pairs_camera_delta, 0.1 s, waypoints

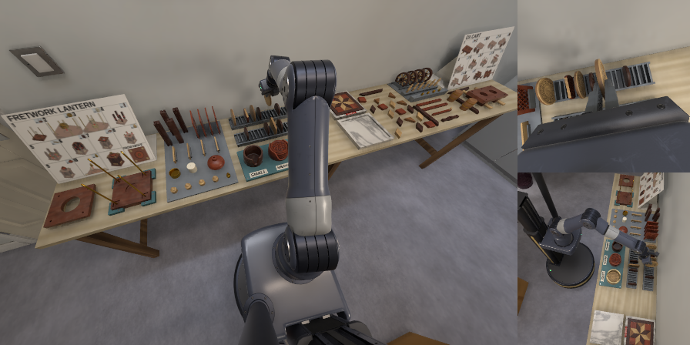R 48 -389 852, -13 -2 99, 92 -37 11, 8. Base. Head -12 57. Camera 1486, 0 -54 -84

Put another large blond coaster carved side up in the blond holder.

position x=+10 y=+20 z=-25 rotation rx=+5.7 ry=+4.7 rz=-9.9 grip=-8 | base forward=+0 left=+0 turn_left=+0.0 | head pan=-0.4 tilt=-0.1
